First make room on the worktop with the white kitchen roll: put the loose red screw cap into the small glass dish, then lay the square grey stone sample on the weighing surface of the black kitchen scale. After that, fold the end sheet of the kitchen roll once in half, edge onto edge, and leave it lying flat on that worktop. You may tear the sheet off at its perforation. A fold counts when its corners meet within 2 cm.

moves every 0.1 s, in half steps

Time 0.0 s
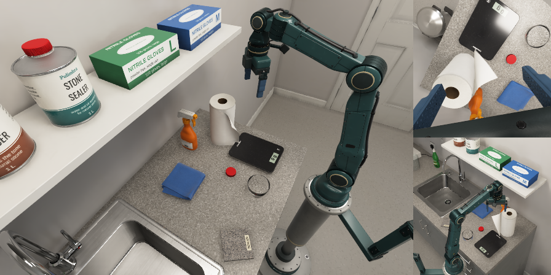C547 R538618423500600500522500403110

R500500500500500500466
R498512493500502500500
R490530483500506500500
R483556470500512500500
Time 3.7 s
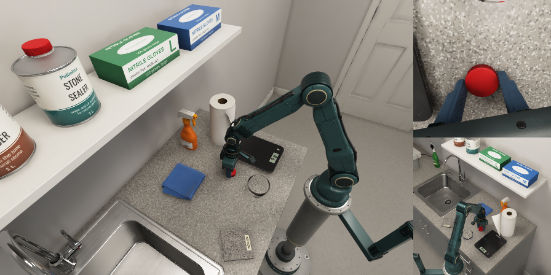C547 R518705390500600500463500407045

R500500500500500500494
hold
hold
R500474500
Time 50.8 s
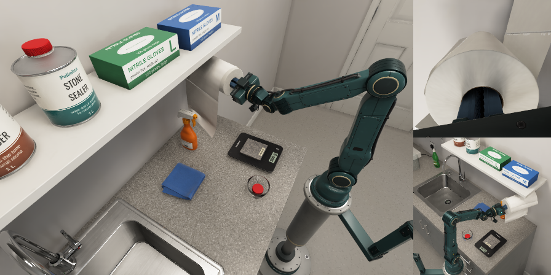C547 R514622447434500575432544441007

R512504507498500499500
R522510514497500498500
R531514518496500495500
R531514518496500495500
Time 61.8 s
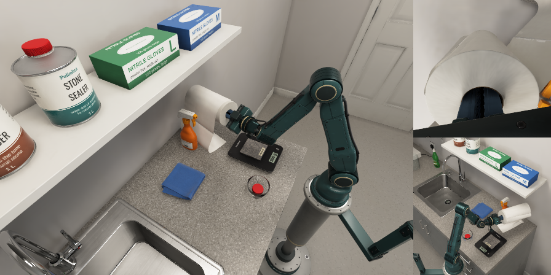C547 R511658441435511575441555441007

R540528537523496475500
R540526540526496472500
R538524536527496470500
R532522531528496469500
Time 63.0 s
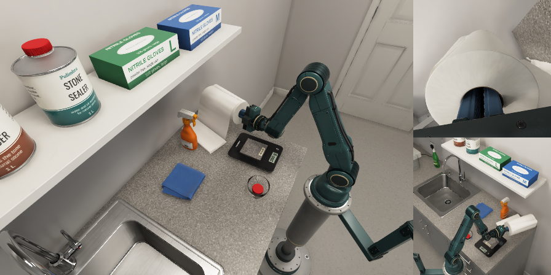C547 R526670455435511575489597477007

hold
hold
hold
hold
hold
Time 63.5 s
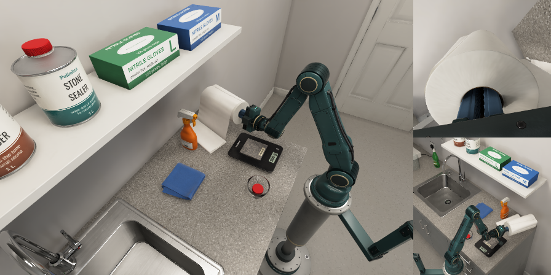C547 R526670455435511575489597476007

hold
hold
hold
hold
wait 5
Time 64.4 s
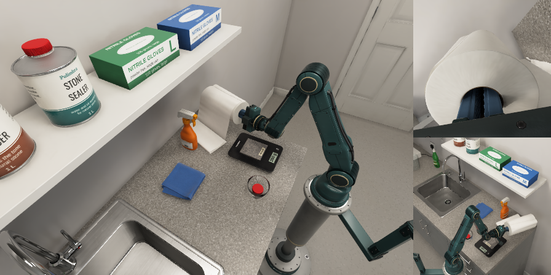C547 R526670455435511575489597476007

hold
hold
hold
hold
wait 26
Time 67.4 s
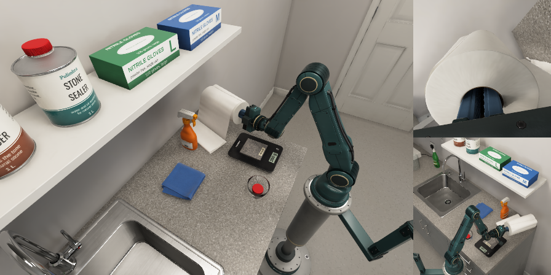C547 R526670455435511575489597476007

hold
hold
hold
hold
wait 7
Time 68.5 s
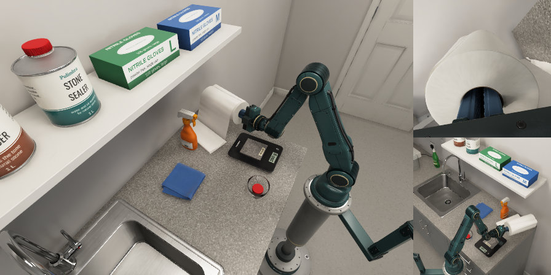C547 R526670455435511575489597476007

hold
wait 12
R496502502508498493500
R494506501514500485500
R488506496518502479500
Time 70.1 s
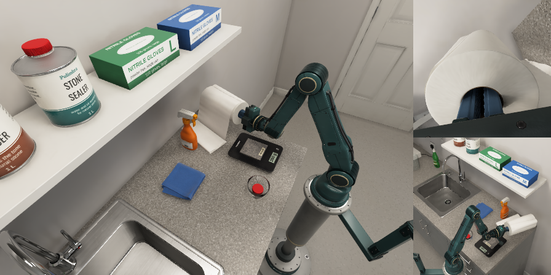C547 R526670455435511575493598480007

R480502487522504474500
R464496471525506469500
R449490455526510465500
R439486445527514457500
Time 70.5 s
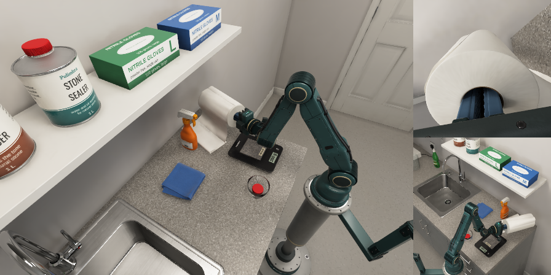C547 R519671450441513580513599494007

R442486444526516452500
R460488460523514445500
R479488477521510438500
R494486495513504435500
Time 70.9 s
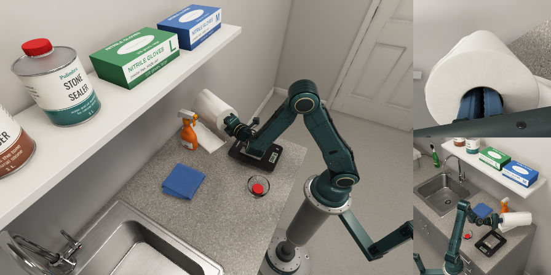C547 R511668442455520587547588505007

R497484500508498436500
R498484506504496438500
R498484506500494436500
R498482506493492435500
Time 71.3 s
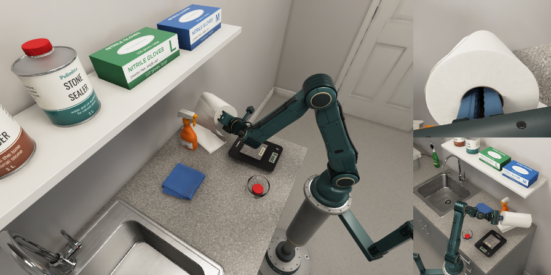C547 R511666443466535587579560507007

R499480504484488434500
R498482503485488449500
R499488502
hold
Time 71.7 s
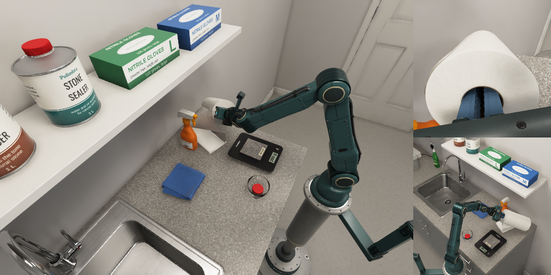C547 R510663443475554581595532508007

hold
hold
hold
hold
R500500500501500498500
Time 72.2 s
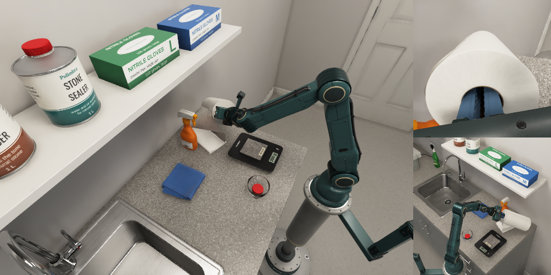C547 R510663443475553581594532508007

hold
hold
hold
R500498500
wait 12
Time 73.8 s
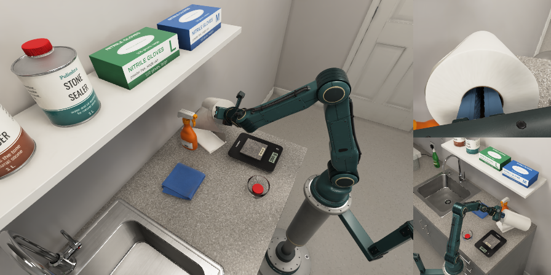C547 R510663443475553581595531508007

hold
hold
hold
hold
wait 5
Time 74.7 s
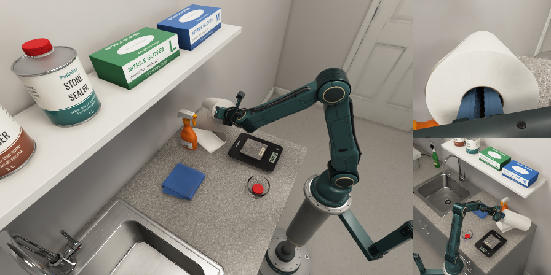C547 R510663443475553581595531508007

hold
hold
hold
hold
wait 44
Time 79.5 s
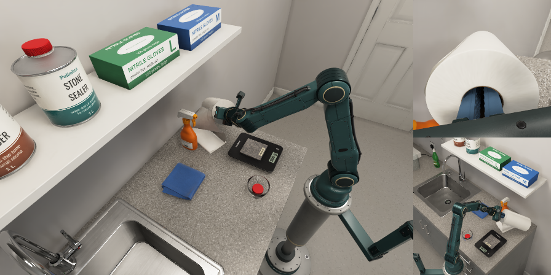C547 R510663443475553581595531508007

hold
hold
hold
hold
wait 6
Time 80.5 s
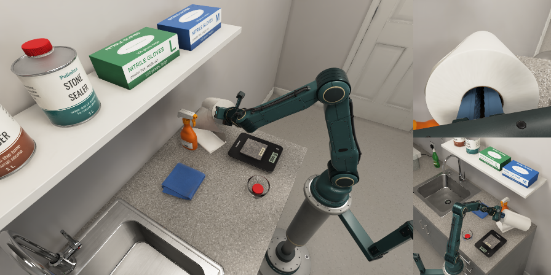C547 R510663443475553581595531508007

hold
hold
hold
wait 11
R511486506486502489500
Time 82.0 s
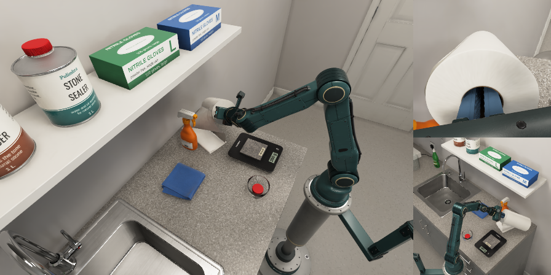C547 R510663443476554581595531508007

R520474513470502480500
R525466516459500475500
R523472517456494475500
R518478516458488476500
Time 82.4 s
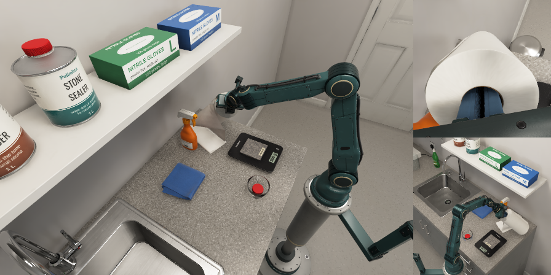C547 R515657446485577562599517503007

R517484517458484479500
R513490520458478479500
R511492523457474481500
R509494524460472480500
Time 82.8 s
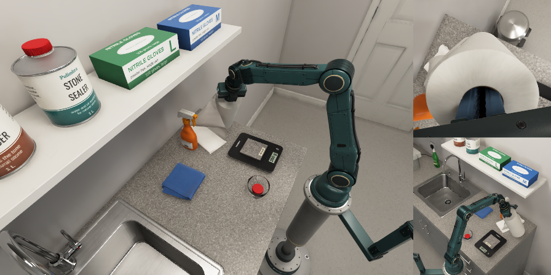C547 R517655450489593535599506515010

R510498520461470481500
R508506516467464481500
R507512510469458482500
R505516506475456484500
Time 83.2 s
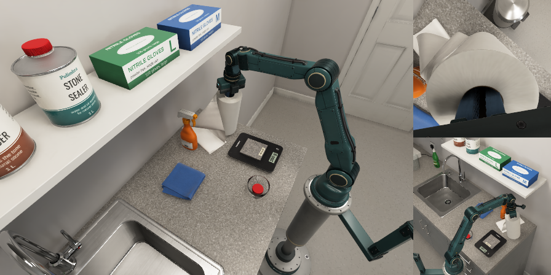C547 R519657452496599511593500538010

R504516501477460488500
R503512500486474492500
R503504500494488498500
R500500500
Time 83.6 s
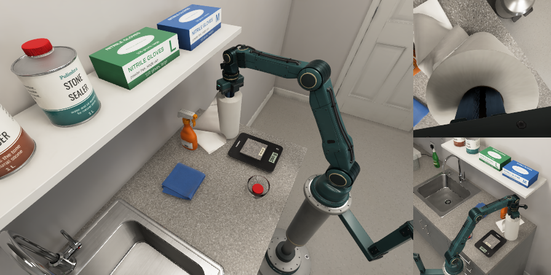C547 R520658453499600502585500552010

hold
hold
hold
hold
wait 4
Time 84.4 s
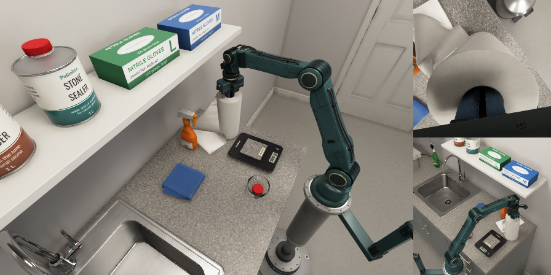C547 R520659453499600502586500552010

hold
hold
hold
hold
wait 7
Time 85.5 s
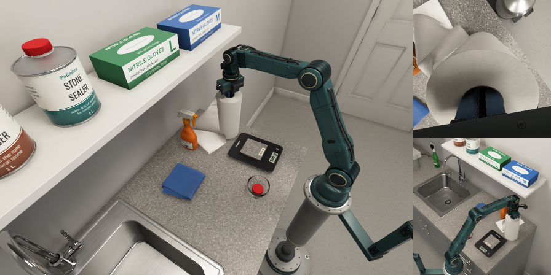C547 R520659453499600502586500552010

hold
hold
hold
hold
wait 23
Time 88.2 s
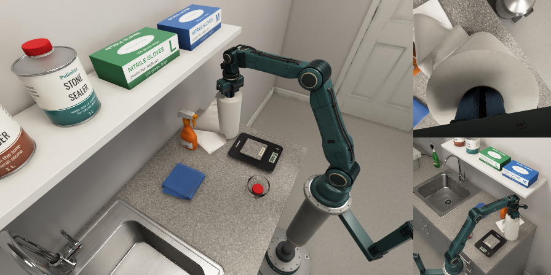C547 R520659453499600502586500552010

hold
hold
hold
hold
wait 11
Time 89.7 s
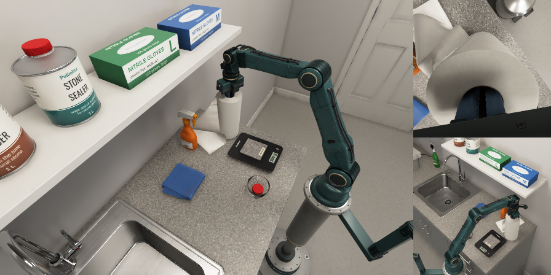C547 R520659453499600502586500552010

hold
hold
hold
hold
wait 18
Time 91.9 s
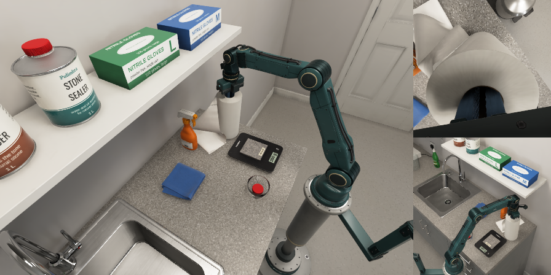C547 R520659453499600502586500552010

hold
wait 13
R503504500498496499500
R504508501495492496500
R504510501495492496500
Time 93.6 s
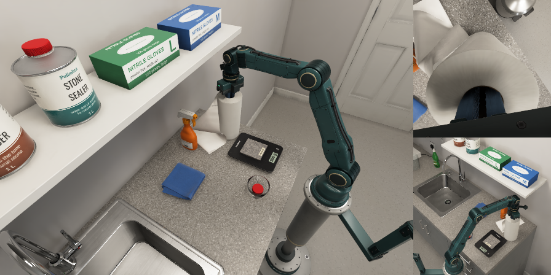C547 R520660453500600501584500555010

R502508501498494499495
R500504500500496500495
R500502500500498500495
hold
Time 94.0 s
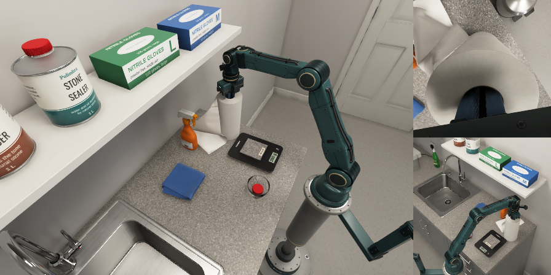C547 R520660453500600500583500556005

hold
hold
R500500500500504500500
R500500500500520500500
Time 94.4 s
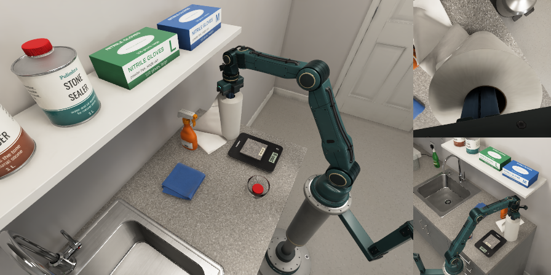C547 R520660453500600500583500555001

R502500501500538500500
R502500501500550500500
R500500500500550500525
R500500500500532500500
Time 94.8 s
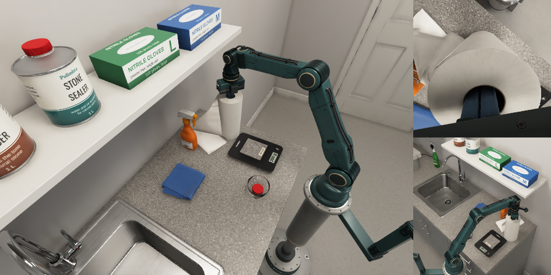C547 R520660453500600500596500527001

R500500500500514500500
hold
hold
hold
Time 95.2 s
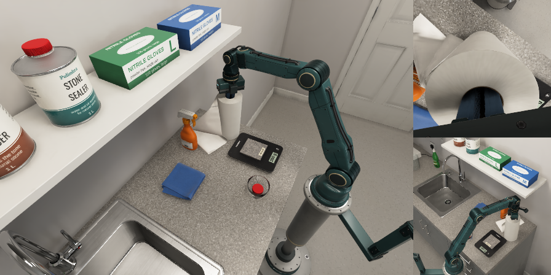C547 R520661453500600500597500525008

R500500500500500500500
hold
hold
hold
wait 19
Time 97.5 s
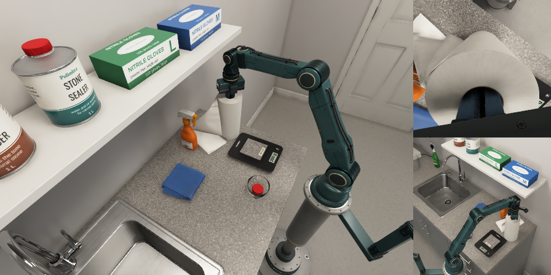C547 R520661453500600500597500525008

hold
hold
hold
hold
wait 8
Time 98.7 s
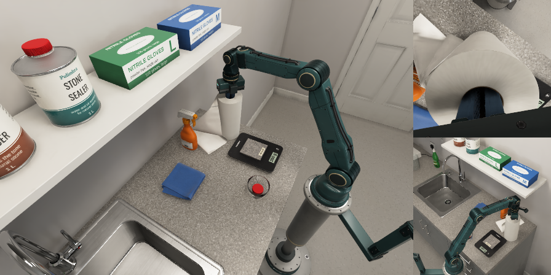C547 R520661453500600500597500525008

hold
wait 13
R500496500500492500500
R498492499500482500500
R497492498500468500500
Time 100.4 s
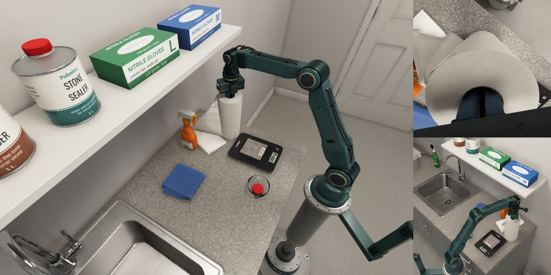C547 R520660453500600500595500532008

R495494496500458500500
R495500496500458500500
R495502496500466500500
R498504496500480500500
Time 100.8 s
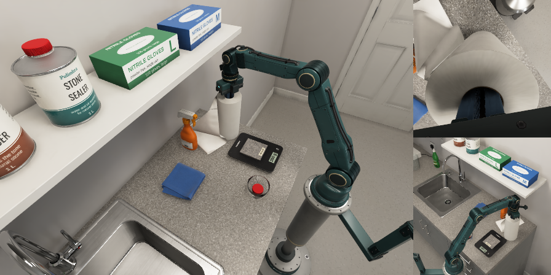C547 R519660452500600500584500554008

R500504497500490500500
R500504500
hold
hold
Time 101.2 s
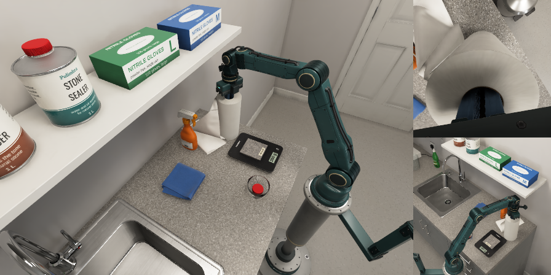C547 R519661452500600500583500556008

hold
hold
hold
hold
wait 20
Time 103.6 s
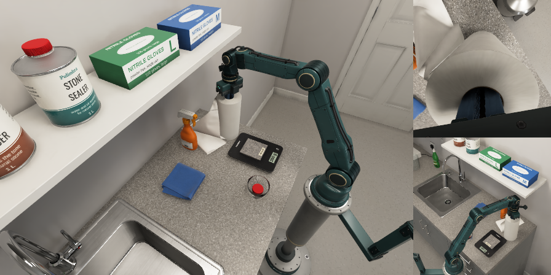C547 R519661452500600500583500556008

hold
hold
hold
hold
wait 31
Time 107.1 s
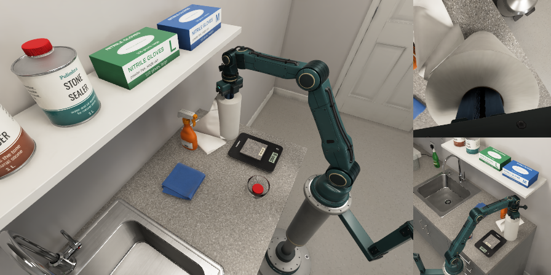C547 R519661452500600500583500556009

hold
hold
hold
hold
hold
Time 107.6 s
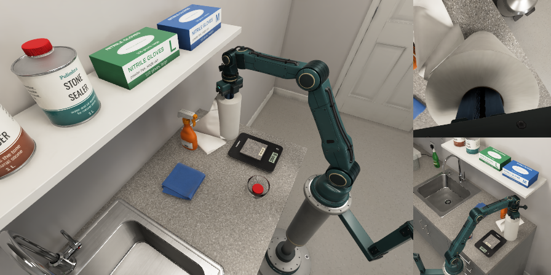C547 R519661452500600500583500556009

hold
hold
hold
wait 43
R500500500500500500495
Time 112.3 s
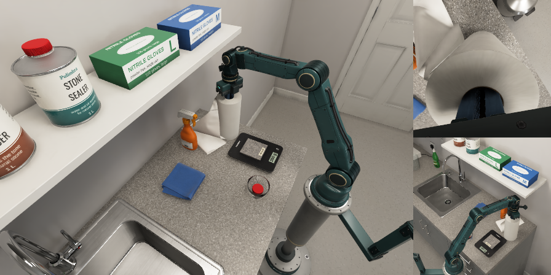C547 R519661452500600500583500556009

hold
hold
hold
R500498500
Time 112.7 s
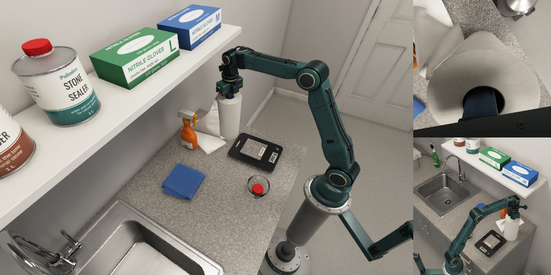C547 R519661452500600500583500556000

R501488498502500501500
R503478500502500504500
R501466498506500509500
R502462501508500516500
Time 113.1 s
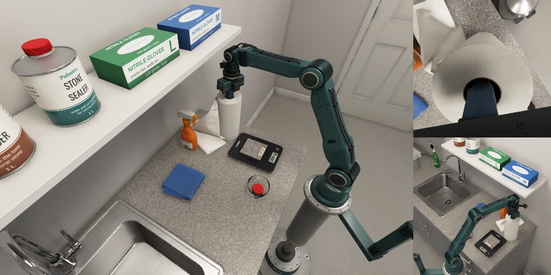C547 R519656452497600502583502556000

R500458500514500525500
R502458501519500531500
R500456500521500535500
R502456497521502535500
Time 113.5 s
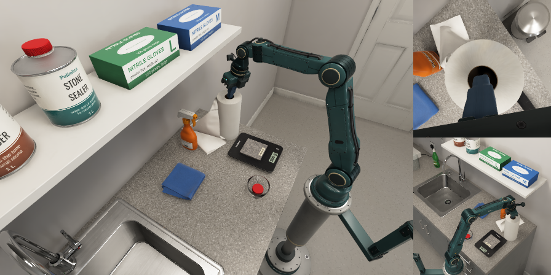C547 R520648452477596515581511557000

R507462488517516530500
R512470474511536526500
R518482459495562526500
R524492448483582530500
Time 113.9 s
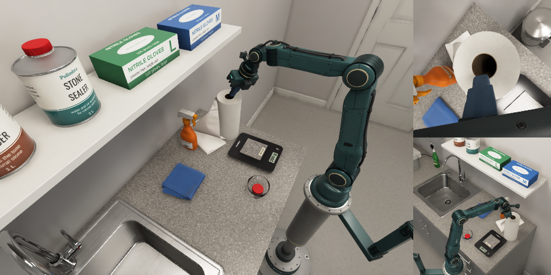C547 R522643446465590527591525533000

R524500441473594533500
R524504438471598536500
R518512441471596536500
R515520446469596535500
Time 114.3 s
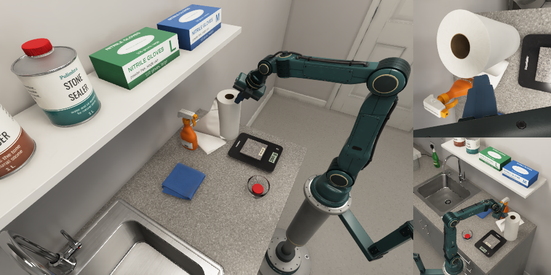C547 R526644435464587534583547469000

R506530455467590535500
R498540459467586538500
R490548463466582539500
R483558465466582539500
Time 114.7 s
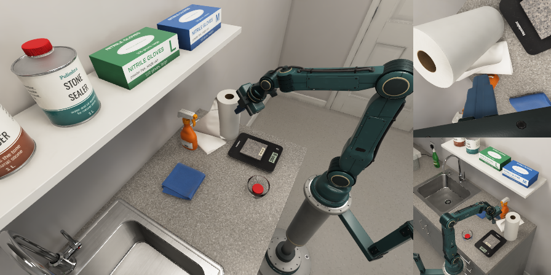C547 R525652427462585536538550423000

R481562471466580539500
R479566475466580539500
R478566476465580541500
R478566476465580541500
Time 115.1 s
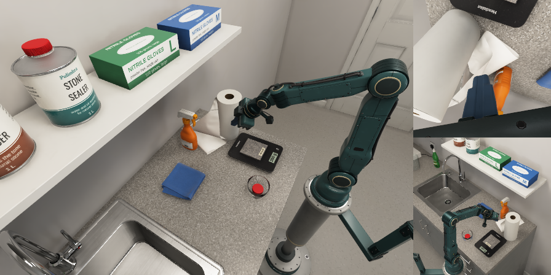C547 R521664422459583539481534408000

R480566480465580541500
R480570487466582539500
R477586498478582533500
R475602507491582523500
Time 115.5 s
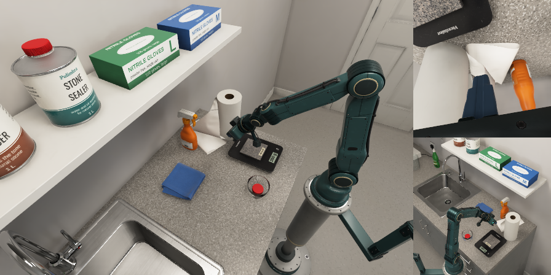C547 R517679421462580546430508429000

R475608514498578516500
R479600519499572514500
R484578518502556511500
R490554513500540507500
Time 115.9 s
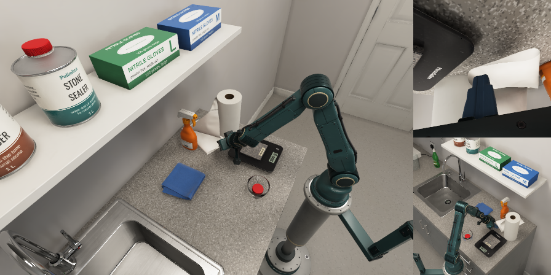C547 R513697424479578559406501465000

R495528506500522503500
R498512503
hold
hold
hold
